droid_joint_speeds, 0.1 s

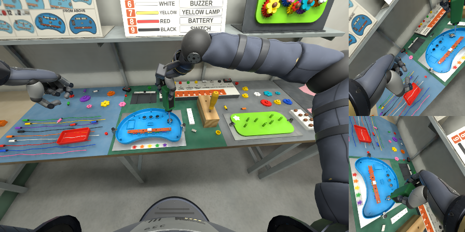R joints 104 26 -88 105 80 -64 36, 512 30 231, 4 -2 -100, 68 73 1, 34, tips 24 22 124, 19 73 126, 3 70 125, -13 67 120, -28 67 109. L joints 83 90 -54 124 93 -79 21, 422 360 268, 0 0 -100, -97 25 0, 7, tips 17 -31 106, 18 -63 108, 7 -43 74, -10 -41 66, -22 -39 59. Torso joints 604. Base. Head 0 49. Camera 129 0 532, 66 0 -75, 0 -100 0

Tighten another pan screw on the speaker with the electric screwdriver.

[0.06, -0.04, 0.07, -0.11, 0.12, -0.08, -0.09, 0.80, -0.011, 0.000, 0.000, 0.000, 0.000, 0.000, 0.000, 0.000, 0.000, -0.001, -0.012, 0.007, 0.000, 0.000, 0.000, 0.00, -0.01, 0.00, -0.01, 0.00, 0.00, 0.00, 0.93, 0.000, 0.000, 0.000, 0.000, 0.000, 0.000, 0.000, 0.000, 0.000, 0.000, 0.000, 0.000, 0.000, 0.000, 0.000, 0.000, 0.000, 0.000, 0.00, 0.00, 0.00]
